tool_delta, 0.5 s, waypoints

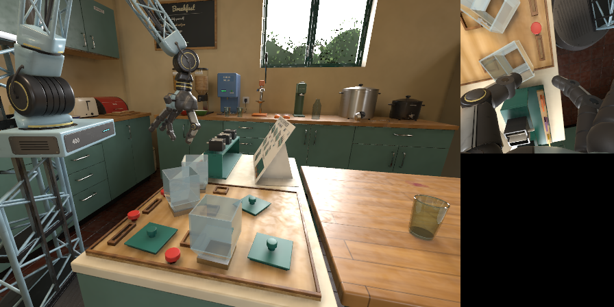R -194 171 808, -11 99 -6, -90 -7 43, 51, tips 0 -39 176, 30 125 157, 0 36 178, -30 125 157. Base. Camera 394, 0 28 96, 100 -1 0

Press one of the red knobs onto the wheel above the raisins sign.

R691489543498505510501t500501499i500500500m500500500r500500500
